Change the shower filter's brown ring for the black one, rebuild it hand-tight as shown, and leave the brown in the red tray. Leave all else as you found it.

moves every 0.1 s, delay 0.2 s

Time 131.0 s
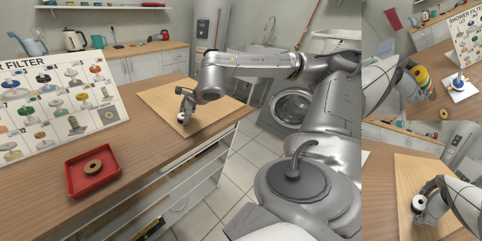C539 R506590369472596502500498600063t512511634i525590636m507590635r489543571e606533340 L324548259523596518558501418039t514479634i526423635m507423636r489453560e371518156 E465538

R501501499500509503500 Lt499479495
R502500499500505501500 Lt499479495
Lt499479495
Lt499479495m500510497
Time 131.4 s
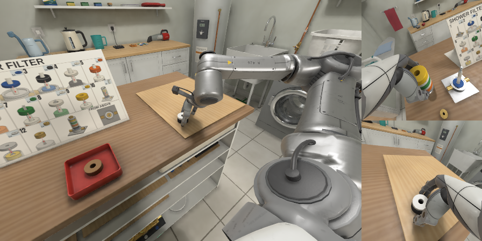C539 R506591369468594506516499599063t512511634i525590636m507591635r489543571e604535342 L324548259523596518557501418039t514479634i526423635m507423636r489453560e371518156 E465538

Lt499479495
Rt500501500m500499500 Lt499479495
Rt501504500i500497500m500496500 Lt499479495
R501500499t501505500i500496500m500495500 Lt499479495
Rt501505500i500496500 Lt499479495
Rt501504500i500495500m500495500 Lt499479495
Rt501504500i500495500m500495500 Lt499479495
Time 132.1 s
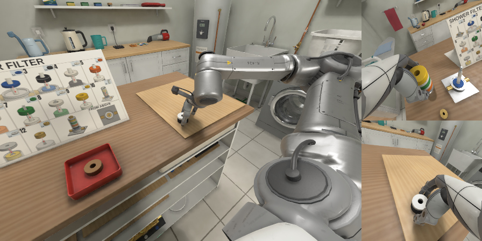C539 R506591369468595507516499599057t513514634i525587636m507588635r489543571e604535342 L324548259523596518558501418039t514479634i526423635m507423636r489453560e371518155 E465538

Rt501504500i500495500m500495500 Lt499479495
Rt501504500i500495500m499495500 Lt499479496
Rt501503500i500494500m499495500 Lt499479496
Rt501504500i500494500m500495500 Lt499479495i498512498m500511497
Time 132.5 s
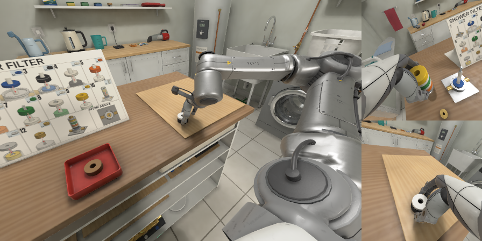C539 R506591369468595507516499599047t513519634i525582636m507584635r489543571e604535342 L324548259523596518558501418039t514479634i526423635m507423636r489453560e371518156 E465538

Rt500499500i500499500m500495500 Lt499479495
Rm500495500 Lt499479495
Rm500495500 Lt499479495
Rm500494500 Lt499479495
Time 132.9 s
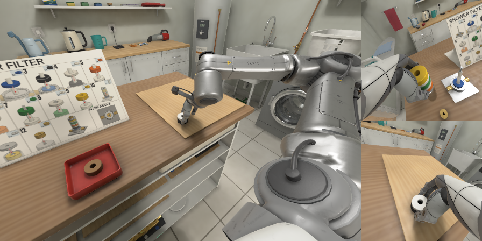C539 R506591369468595507516499599043t513520634i526579636m507579635r489543571e604535342 L324548259523596518557501418038t514478634i525423636m507424636r489453560e371518156 E465538

Rt500501500i500498500m500499500 Lt499479495
R500500499t501507499i500495499m499498499r500500499 Lt499479495
Rt501513498i500493498m499495498r500500497 Lt499479495
Rt501516497i499492498m499493497 Lt499479495
Rt501515498r500500497 Lt499479495
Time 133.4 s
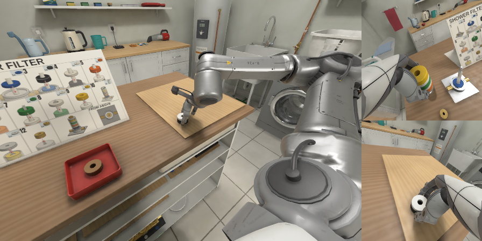C539 R506591369468595507516499599042t513519634i526578636m507577635r489543571e604535343 L324548259523596518558501418038t514478634i525424636m507424636r489453560e371518156 E465538

Rt501515498i499492499r500500497 Lt498479495
Rt501515498m500494499r500500497 Lt498479495m500510496
Rt501514498r500500497 Lt498479495
Rt500513498r500501497 Lt498479495
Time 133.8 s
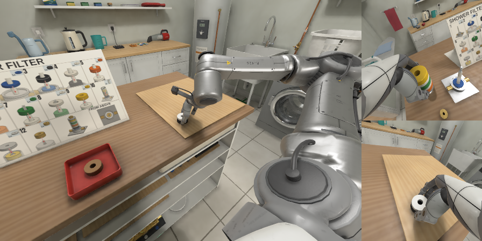C539 R506591369468595506516499599040t514521634i526578635m506576635r489543566e604535343 L324548259523596518557501418038t514478634i525424636m507424636r489453560e371518156 E465538

Rt500510499i499494499m500496499r500501497 Lt498479495
Rt500510499r500501497 Lt498479495
Rt500510499r500501498 Lt498479495
Rt500510498 Lt498479495
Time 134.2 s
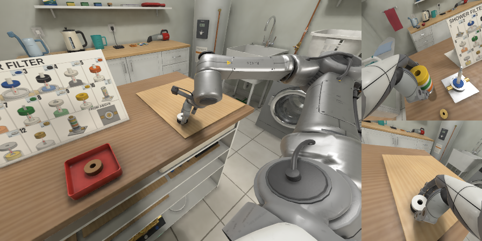C539 R506591369468595506516499599040t514520634i526577636m506576635r489544563e604535343 L324548259523596518558501418038t514478634i525424636m507424635r489453560e371518156 E465538

Rt500511498r500502499 Lt498479495
R501497499t500511498 Lt498479495
R501492499t500510498 Lt498479495
R501486500t500510498 Lt498479495
R501481500t500510499 Lt498479495
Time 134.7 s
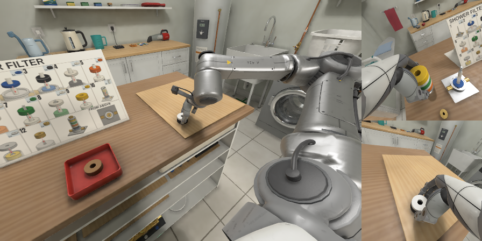C539 R506590369468595506516499599040t514520634i526577636m506576635r489547561e604535343 L324548259523596518558501418038t514478634i525424636m507424635r489453560e371518155 E465538

R501477499t500511499 Lt498479495
R500475499t500511499 Lt498479495
R497476497500499500500t500511498 Lt498479495
R492480493500497500500t499511498 Lt498479495
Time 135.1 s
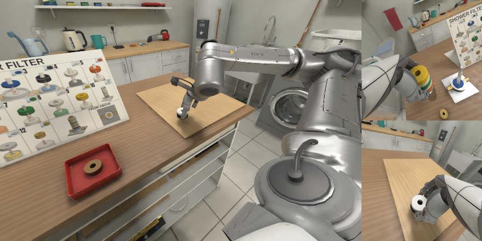C539 R506582369468595507516499599040t514520634i526577636m506576635r489547560e604533342 L324548259523596518557501418038t514478634i525424636m507424635r489453560e371518155 E465538

R486485488500494500500t499510498 Lt498479495
R480490484500492500500t499510498m501496499 Lt498479495
R473492480500490500500t499510498e477503517 Lt498479495
R466491476500488501500t499511498 Lt498479495
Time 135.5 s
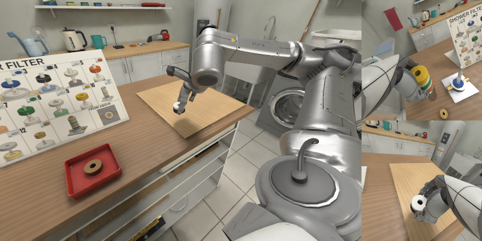C539 R502575366468595505511499599040t514520634i526577636m506576635r489547560e601532343 L324548259523596518558501418038t514478634i525424636m507424635r489453560e371518156 E465538

R463490473500487501500t499511499 Lt498479495
R463490472500487500500t499511499 Lt498479495
R462490473500486500500t499512498i499493499 Lt498479495
R461490473500486500500t500514497i499492498m500495498 Lt498479495
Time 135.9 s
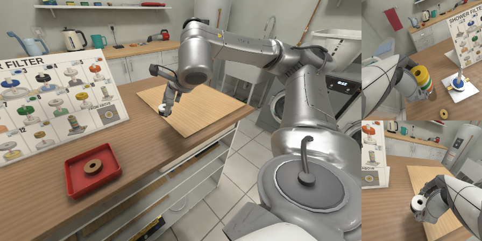C539 R488571356467595500494498600040t514520634i526577636m507576635r489547560e590533351 L324547259523596518558501418038t514478634i525424636m507424635r489453560e371518156 E465538

R462490472500486501500t500515497m500494498 Lt498479495
R462491472500487501500t500515497 Lt497479495
R463490472499487501500t500515497 Lt497479495
R463489472499486500500t500515498 Lt497479495
